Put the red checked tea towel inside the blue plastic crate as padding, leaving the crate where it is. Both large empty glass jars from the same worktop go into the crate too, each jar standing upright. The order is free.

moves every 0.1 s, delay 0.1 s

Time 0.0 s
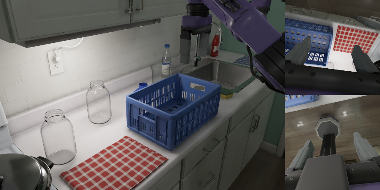C526 R616547509500600500568500574094e695518495 L535553431500600500432500426094e564532360

hold
L496503498500504501500
L489507495500510502500
L479514490500519503500
L470521485500527504496
L463526482500533506500
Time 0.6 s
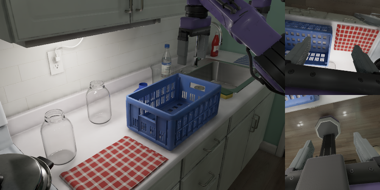C526 R616547509500600500568500574094e695518495 L533554430498600500427499432094e564533359

L460528481500536507500
L458529480499538507500
L458529480499539507497
L458529481499539507500
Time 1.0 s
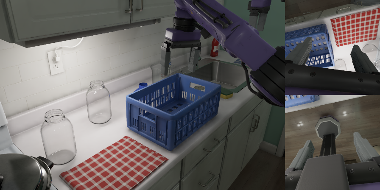C526 R616547509500600500568500574094e695518495 L521563424492600502407494463090e561538353

L458529481499539507500
L459529481499539507500
L460529481499539508496
L461529481498539508500
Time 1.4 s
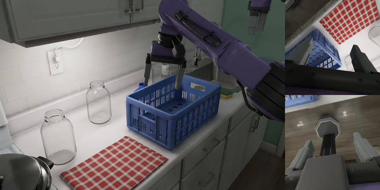C526 R616547509500600500568500574094e695518495 L508572418487599505401487504087e558544348

L462529482498538508500
L462529483497538509500
L463530483496538509497
L463529483496538509500
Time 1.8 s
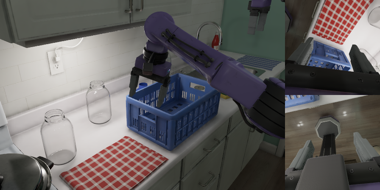C526 R616547509500600500568500574094e695518495 L496581412482598510413480544083e557550344

L464529483495538510500
L465529484495538510500
L467529485495538511496
L468529485494538511500
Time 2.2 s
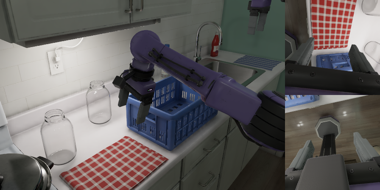C526 R616547509500600500568500574094e695518495 L485590407477596514440475576080e555555342

L469529486494538511500
L469529486494537512500
L470529487493537513496
L471529487493537513500
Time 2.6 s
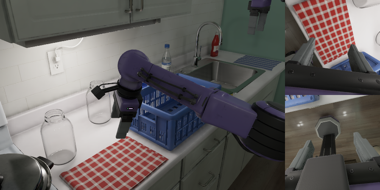C526 R616547509500600500568500574094e695518495 L475599403473595518479476595076e554559341

L472528487493537513500
L472529487493536513500
L472530488494535513497
L472533489494534513500
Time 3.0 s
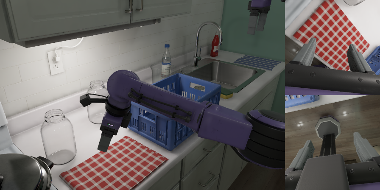C526 R616547509500600500568500574094e695518495 L466608399468592523520483596072e553563340

L472536490494533513500
L472542493494530511500
L472549495495526510500
L474554499496518507500
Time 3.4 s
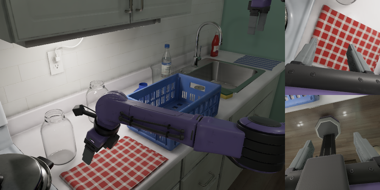C526 R616547509500600500568500574094e695518495 L457619396466589529554494584069e551568343

L478557503
L483553504499505502500
L489546504
L494536503
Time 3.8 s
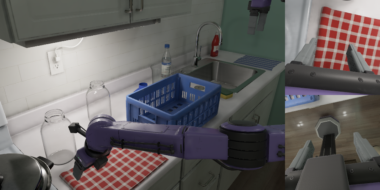C526 R616547509500600500568500574094e695518495 L449636396466589531567500574069e547576353

L498528502
L500519500
L500511500
hold
